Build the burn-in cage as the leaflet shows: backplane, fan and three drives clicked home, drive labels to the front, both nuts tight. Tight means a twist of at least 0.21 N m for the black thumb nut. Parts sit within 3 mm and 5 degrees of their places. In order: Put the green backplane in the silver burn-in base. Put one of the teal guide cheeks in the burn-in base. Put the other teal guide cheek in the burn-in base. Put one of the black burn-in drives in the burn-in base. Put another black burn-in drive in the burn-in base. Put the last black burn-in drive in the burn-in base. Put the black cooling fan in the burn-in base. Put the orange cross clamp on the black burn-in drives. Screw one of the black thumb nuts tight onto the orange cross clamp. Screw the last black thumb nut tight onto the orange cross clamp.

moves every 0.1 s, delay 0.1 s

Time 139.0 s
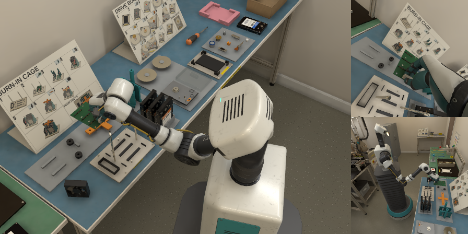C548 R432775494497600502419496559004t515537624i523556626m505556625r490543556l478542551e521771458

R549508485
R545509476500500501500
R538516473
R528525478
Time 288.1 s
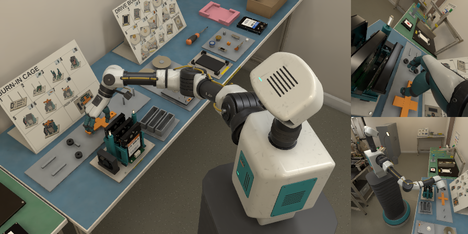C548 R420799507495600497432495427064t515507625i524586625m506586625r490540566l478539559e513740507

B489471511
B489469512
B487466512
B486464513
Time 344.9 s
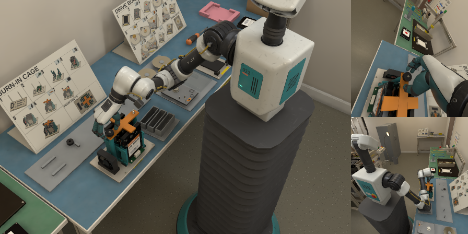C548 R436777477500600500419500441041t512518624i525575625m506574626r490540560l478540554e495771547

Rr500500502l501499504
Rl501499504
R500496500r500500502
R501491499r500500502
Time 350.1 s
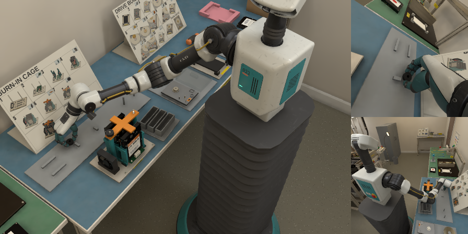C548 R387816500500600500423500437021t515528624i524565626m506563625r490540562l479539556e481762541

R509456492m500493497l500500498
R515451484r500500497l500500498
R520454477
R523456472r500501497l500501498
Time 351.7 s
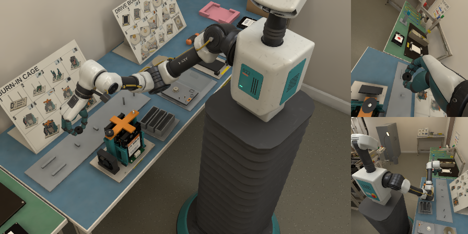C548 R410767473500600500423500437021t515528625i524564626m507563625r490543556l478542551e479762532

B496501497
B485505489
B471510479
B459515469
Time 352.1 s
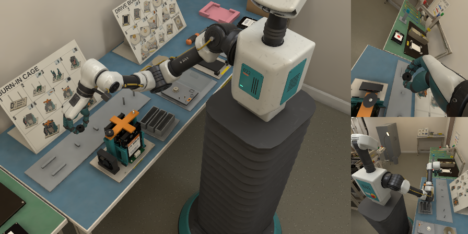C548 R414768480501600501421501439021t515528625i524564626m507563625r490543556l478542551e487762539

B452518464
B449519462
B453518465
B462514471
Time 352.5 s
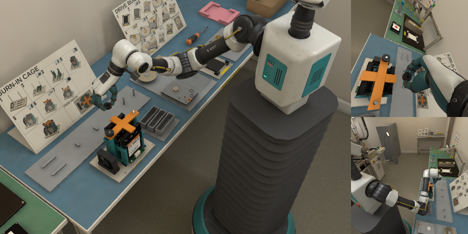C548 R436766505499600500415500447021t515528625i524564626m507563625r490543556l478542551e507762553

B475509481
B490504492
hold
hold
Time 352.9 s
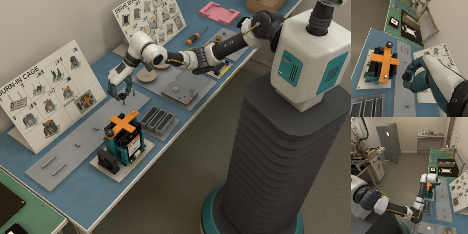C548 R445766515500600500413500451021t515528625i524564626m507563625r490543556l478542551e522762559

hold
hold
hold
hold
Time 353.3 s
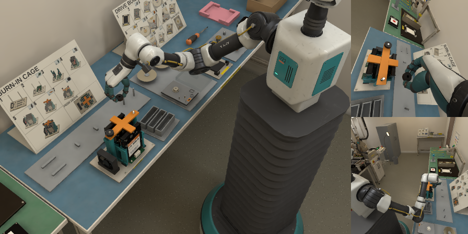C548 R444766514500600500413500451021t515528625i524564626m507563625r490543556l478542551e522762560

hold
hold
hold
hold
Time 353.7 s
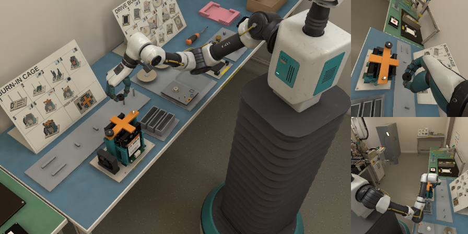C548 R444767514500600500413500451021t515528625i524564626m507563625r490543556l478542551e522762560

R509500491
R516502483
R519504479
R516505481
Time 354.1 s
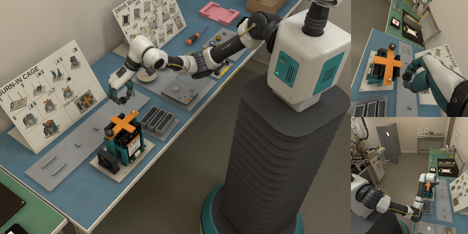C548 R448768509500600500413500451021t515528625i524564626m507563625r490543556l478542551e524766554

R511505488
R505505496
R501503500
hold
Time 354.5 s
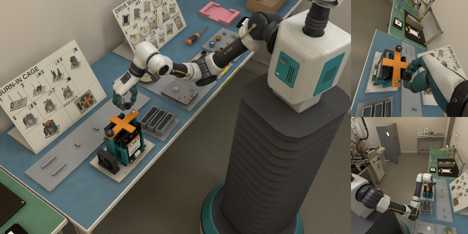C548 R450771506500600500413500451021t515528625i524564626m507563625r490543556l478542551e527769551

Rt503516496
hold
hold
hold
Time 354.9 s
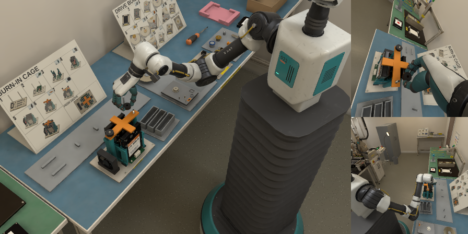C548 R450770506500600500413500451021t517528625i524565626m507563625r490543556l478542551e527769551

hold
R504498499
R508498498
R513497496
R516497496t501516496
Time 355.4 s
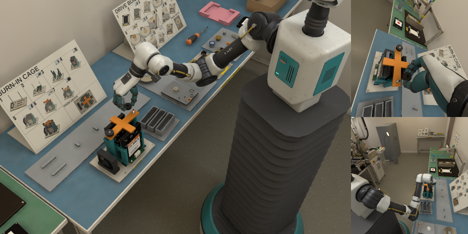C548 R451770506500600500413500451021t517528625i524565626m507563625r490543556l478542551e527769551

R514499497
R509500498
hold
R502500499
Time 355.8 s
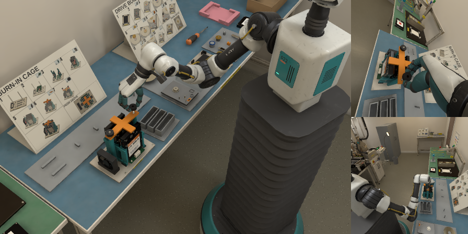C548 R456770504500600500413500451021t516528625i524565626m507563625r490543556l478542551e530771550

hold
hold
R501499499499500501500
hold
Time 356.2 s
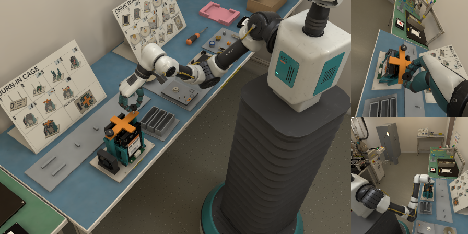C548 R456771504500600500413500451021t516528625i524565626m507563625r490543556l478542551e530771550

Rt500516495
hold
hold
hold
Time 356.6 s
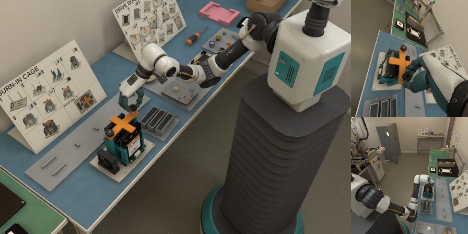C548 R456771504499600499413499451021t516528625i524565626m507563625r490543556l478542551e531771551

R501498500501500500500
hold
R501499499
R501502499
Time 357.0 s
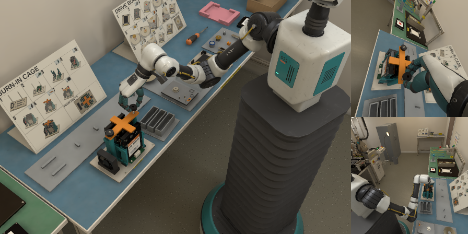C548 R456771505499600500413500451021t515528624i524565626m507563625r490543556l478542551e530771551

R501504499
R501504499
R501502499
hold
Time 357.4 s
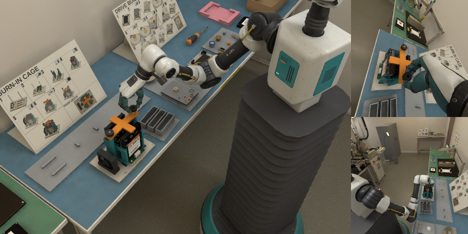C548 R456772504499600500413499451021t515528624i524565626m507563625r490543556l478542551e531772551

R501502500
hold
hold
R501500499
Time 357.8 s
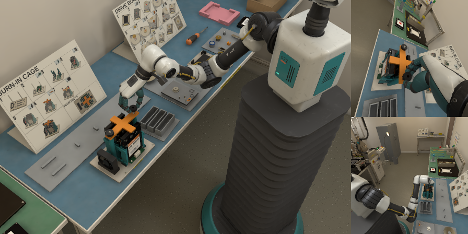C548 R456772504499600500413499451020t515528624i524565626m507563625r490543556l478542551e531772551

R501498499
R501496499
R501493499
R501492499
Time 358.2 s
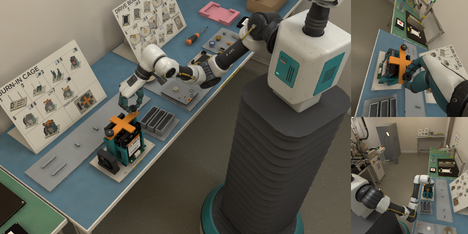C548 R456771504499600500413500451021t515528624i524565626m507563625r490543556l478542551e531772550

R502493499
Rt502515496i499492498m499494498
hold
hold
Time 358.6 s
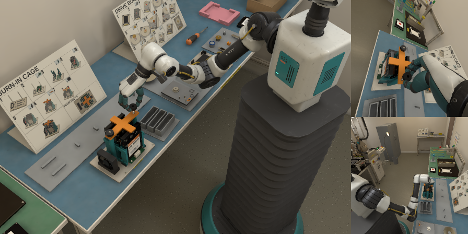C548 R456770504499600500413499451021t516528624i525565626m506563626r490543556l478542551e530771550

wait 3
R501499500
hold
R501500501
R502502500
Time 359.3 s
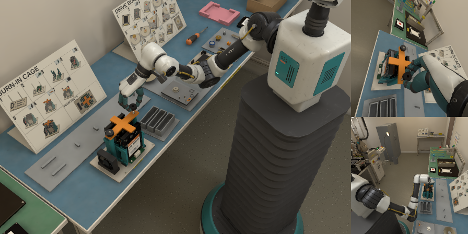C548 R456770505499600500413499451021t516528624i525565626m506563626r490543556l478542551e530771551

R502504500
R501504499
R501504500
R501503499
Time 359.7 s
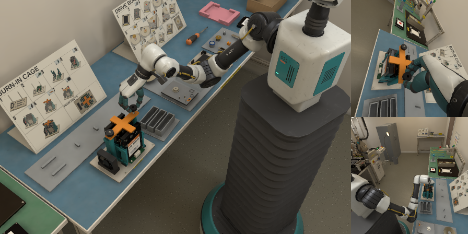C548 R456772505499600500413499451021t516528624i525565626m506563626r490543556l478542551e531772551

hold
hold
hold
hold
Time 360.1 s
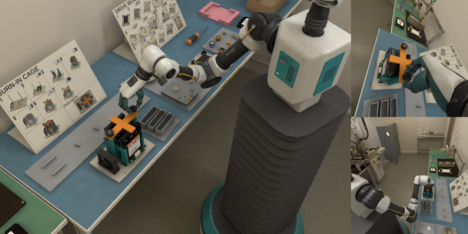C548 R456773505499600500413500451021t516528624i525565626m506563626r490543556l478542551e532772551

hold
hold
R501499498
hold
hold
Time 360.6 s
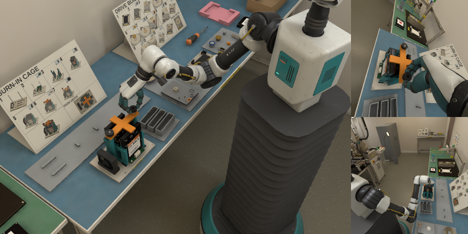C548 R456773505499600500413500451021t515528624i525565626m506563626r490543556l478542551e532772551

R501500498
R501502498
R501504498
R501504498
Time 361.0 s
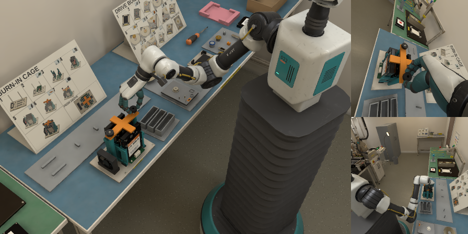C548 R456774505499600500413499451021t515528624i525565626m506563626r490543556l478542551e532772551

R501503498
hold
hold
hold
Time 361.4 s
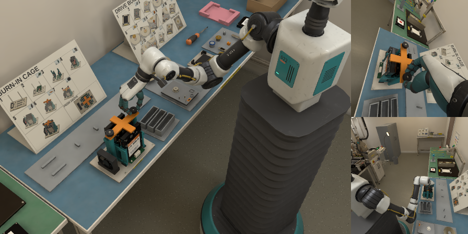C548 R456775505499600500413499451021t515528624i525564626m506563626r490543556l478542551e533773551

R502499498500507500500
R502499498500515500500t504516496i498492498
R501499498500525500500
R501499498500532500500
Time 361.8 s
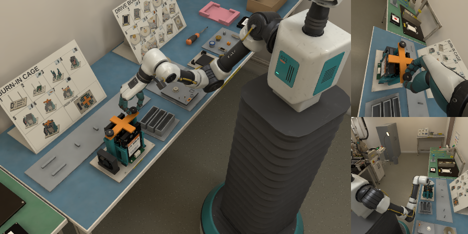C548 R456775505499600500405499469021t515528625i524564626m506563626r490543556l478542551e535775544

R501500498500534499500
R501500499500532499500
R501500499500525500500
R501500499501517500500t503512497i499494498m500496498
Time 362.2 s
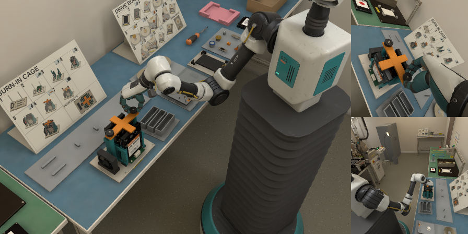C548 R456775505500600499401500511021t515528625i524564626m506563626r490543556l478542551e538776529

R501499499501506500500t501504499i500498499m500498499
R500499498500498500500t500499500i500501500m500501500
R498500499500499500500t500497500i500503500m500503500
R496500498500503500500t500495500i500505500m500505500
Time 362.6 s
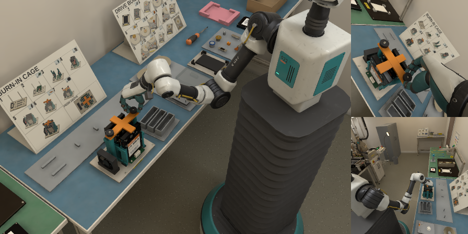C548 R456775505500600499401500515024t514526625i524565626m506564626r490543556l478542551e538776527

R492500494t501492500i500509500m500511500r500498504l500498503
R488500491500499500500t502493500m500508500l500499503
R486498491500497500500t503496499i500504500r500498507l501498506
R487498495500496500500t501499499m501501500r500500504l501499503
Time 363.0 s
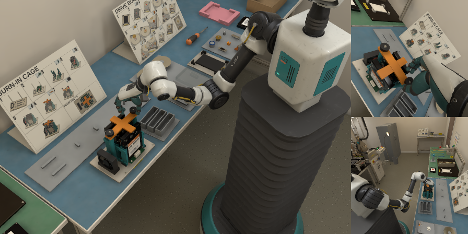C548 R451776502500600499401500515045t515514625i524574626m506574626r490541560l478541554e535774524

R488498500500496501500t501503499r500500502
R488498505500496501500t499505500r500500502l500500502
R492498509500496500500t498506500
R495498513501496500500t495508500r500500502
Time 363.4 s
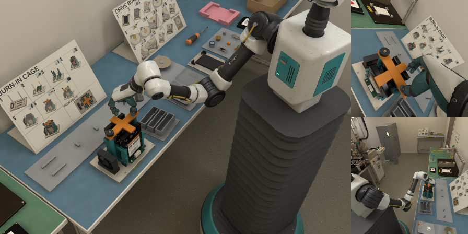C548 R447776502500600499401500510046t522513624i524574626m507574626r490541564l478540558e532772527

R500499515501496500500t492508500r500500502l500500502
R506499516501496500500t489506500
R512500514500495500500t486500500r500499501
R517501509500495500500t486493500r500499501l501499501
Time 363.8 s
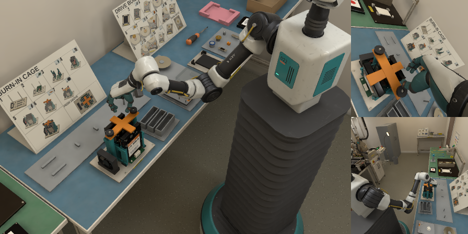C548 R447775508500600499400500505028t518531623i524574626m507574626r490541566l478540559e531773534

R519501501500495500500t490488501
R518500493500495500500t495487501
R513499488500496500500t502494501
R508499486500496500500t506499501
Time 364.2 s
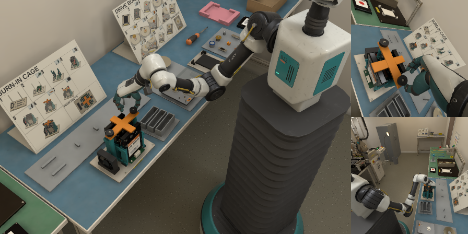C548 R453776507500600499400500499040t508519624i524574626m507574626r490540566l479539560e534775536

R502499485500496500500
R497498486500496500500t506503500
R493498488500496500500t505505500
R489498491500496501500
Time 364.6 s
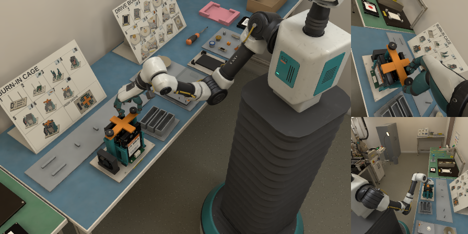C548 R453776502500600499400500494044t513514625i524574626m507574626r490540566l479539560e535775531

R487498496500496501500t503508499
R486499501500496500500t501509499
R489499507500496500500t499509499
R492498511500496500500t496508499
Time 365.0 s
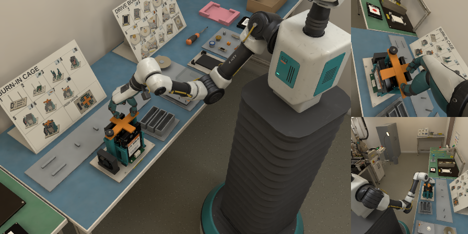C548 R448776500501600499401500488040t521519624i524574626m507574626r490540566l479539560e532773530

R497498515501496501500t494505499
R503499516501496501500t492500500
R509500514500496500500t491496501
R514500510500496500500t492492501
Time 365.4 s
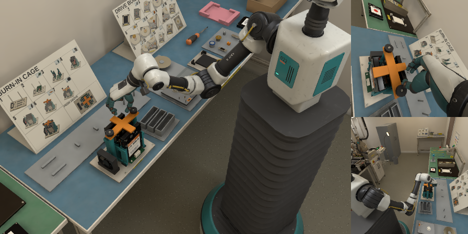C548 R446776506500600500402500482028t516531623i524574626m507574626r490540566l479539560e530772540

R517500504500495500500t495488502
R518500498500495500500t498487502
R515499492500496500500t502488502
R512499487500496499500t504491501
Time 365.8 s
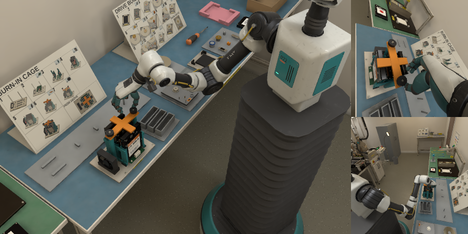C548 R452776506499600500403499476040t509519624i524574626m507574626r490540566l479539560e533774543

R507499484500496500500t505495500
R501499484500496500500t505499500
R496499487500496500500t504501500
R492498490500496500500t503504500
